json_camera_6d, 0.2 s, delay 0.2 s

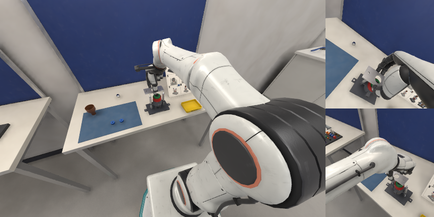R -61 -127 694, 0 69 72, -35 -67 65, 48, tips 22 31 176, 34 101 178, 9 101 178, -14 61 80, -31 60 72. Camera 592, 0 -70 -72
{"arm": {"position": [-0.061, -0.127, 0.694], "rotation": [-0.938, 0.252, -0.238, -0.347, -0.674, 0.652], "gripper": 0.048, "thumb": [0.022, 0.031, 0.176], "index": [0.034, 0.101, 0.178], "middle": [0.009, 0.101, 0.178], "ring": [-0.014, 0.061, 0.080], "little": [-0.031, 0.060, 0.072]}}

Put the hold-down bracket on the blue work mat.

{"arm": {"position": [-0.124, -0.099, 0.670], "rotation": [-0.937, 0.253, -0.240, -0.348, -0.672, 0.654], "gripper": 0.034, "thumb": [0.024, 0.055, 0.171], "index": [0.033, 0.089, 0.175], "middle": [0.009, 0.089, 0.174], "ring": [-0.014, 0.061, 0.080], "little": [-0.031, 0.060, 0.072]}}
